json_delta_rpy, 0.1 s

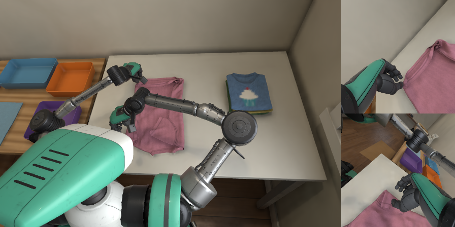R 420 10 873, -1 0 -100, 1 100 0, 30, tips 15 25 125, 21 69 125, 4 69 125, -12 69 122, -28 71 109. L 703 -3 865, 20 5 -98, -96 21 -19, 6, tips 15 -37 124, 21 -57 126, 4 -57 126, -13 -58 122, -27 -60 109. Base. Camera 8 -277 1642, 54 11 -84, 7 -99 -9

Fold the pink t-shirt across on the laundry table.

{"left": {"position": {"x": -0.2, "y": 0.1, "z": -2.7}, "rotation": {"roll": -0.2, "pitch": 0.0, "yaw": 2.8}}}
